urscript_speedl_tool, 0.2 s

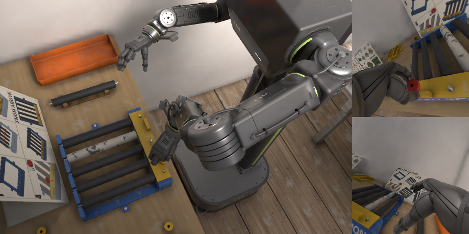R -81 919 684, -18 74 -64, -77 -51 -37, 81, tips 13 -11 103, 20 89 104, 5 89 105, -8 34 56, -18 33 50. L 16 993 402, 0 100 0, 61 0 79, 26, tips 13 -20 104, 20 -59 106, 5 -58 105, -8 -36 47, -18 -35 43. Base. Camera 1905, 6 88 48, 100 -7 0

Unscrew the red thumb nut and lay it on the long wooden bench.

speedl(in_tool([0.000, 0.000, 0.000, 0.00, 0.00, 0.00]), a=5) # right
rq_move(0) # right
set_thumb([0.000, 0.000, 0.000]) # right
set_index([0.000, 0.000, 0.000]) # right
set_middle([0.000, 0.000, 0.000]) # right
set_ring([0.000, 0.000, 0.000]) # right
set_little([0.000, 0.000, 0.000]) # right
speedl(in_tool([-0.147, -0.067, -0.003, -0.01, 0.00, 0.69]), a=5) # left
rq_move(221) # left
set_thumb([-0.001, 0.007, 0.003]) # left
set_index([0.000, 0.000, 0.000]) # left
set_middle([0.000, 0.000, 0.000]) # left
set_ring([0.000, 0.000, 0.000]) # left
set_little([0.000, 0.000, 0.000]) # left
set_base([0.000, 0.000, 0.00])
